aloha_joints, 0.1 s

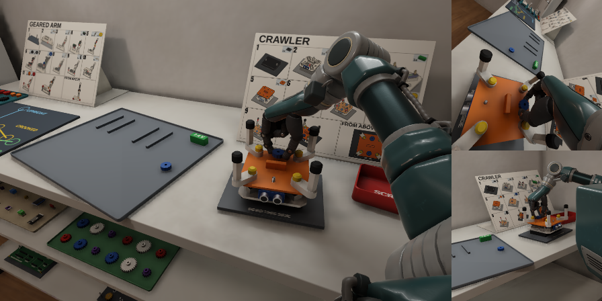R joints 86 24 -69 71 107 -82 -48, 593 17 81, 0 1 -100, -7 100 1, 10, tips 16 29 124, 16 64 126, 6 44 63, -10 42 56, -22 41 51. Torso joints 555. Camera 171 -230 377, 62 59 -53, 68 -73 -1
[1.495, 0.419, -1.203, 1.234, 1.873, -1.424, -0.835, 0.11, 0.016, 0.029, 0.124, 0.016, 0.064, 0.126, 0.006, 0.044, 0.063, -0.010, 0.042, 0.056, -0.022, 0.041, 0.051, 0.555]

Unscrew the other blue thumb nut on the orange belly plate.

[1.495, 0.419, -1.204, 1.234, 1.871, -1.425, -0.831, 0.00, 0.016, 0.043, 0.120, 0.017, 0.049, 0.121, 0.006, 0.045, 0.062, -0.010, 0.042, 0.056, -0.021, 0.041, 0.052, 0.555]
